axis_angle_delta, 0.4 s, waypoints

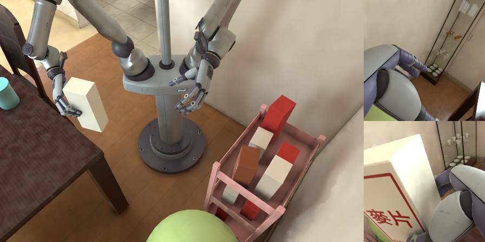R 401 -335 983, 24 74 -63, 95 -31 0, 63, tips 16 10 137, 26 90 138, 6 90 138, -15 90 133. L 504 44 1140, 20 -82 -53, -98 -20 -5, 104, tips 17 9 137, 28 -112 138, 6 -112 138, -17 -112 134. Camera 1072 37 1758, -60 3 -80, 4 100 0

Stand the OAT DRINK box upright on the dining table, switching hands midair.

right position: -1.8 -8.1 -1.7; rotation: 0.01 -0.01 -1.00 6.6; gripper: 4.8; thumb: 0.3 2.9 -0.4; index: -0.1 -1.6 -0.2; middle: 0.0 -1.0 -0.2; ring: 0.0 -0.3 0.0
left position: 4.5 8.1 -2.8; rotation: -0.13 -0.15 0.98 16.6; gripper: 10.4; thumb: 0.0 0.1 0.0; index: -0.1 0.0 0.0; middle: 0.0 -0.1 0.0; ring: 0.0 0.0 0.0
